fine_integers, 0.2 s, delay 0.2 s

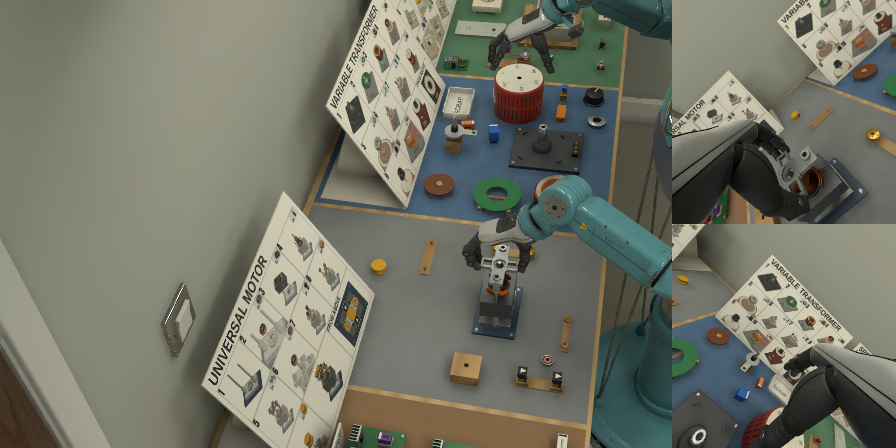R 419 -209 1048, 0 0 -100, 100 0 0, 96, tips 15 -12 123, 21 106 124, 4 106 125. L 390 289 989, -1 -1 -100, -100 0 1, 61, tips 14 -9 125, 24 -84 126, 6 -85 125. Base. Camera 262 1402 2280, 25 -65 -72, -96 -26 -10
41902,-20938,104832,22215,22214,-1,9600,1506,-1192,12311,2120,10562,12425,406,10615,12531,39038,28926,98912,22090,-22082,40,6062,1429,-878,12452,2387,-8424,12557,620,-8456,12544,0,0,0

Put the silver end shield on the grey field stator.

41880,-20938,104837,22214,22214,0,9600,1501,-1189,12311,2123,10560,12426,403,10614,12531,38970,28983,97962,22070,-22094,33,4574,1630,-2980,12252,2250,-7279,12424,568,-7397,12319,1,0,0
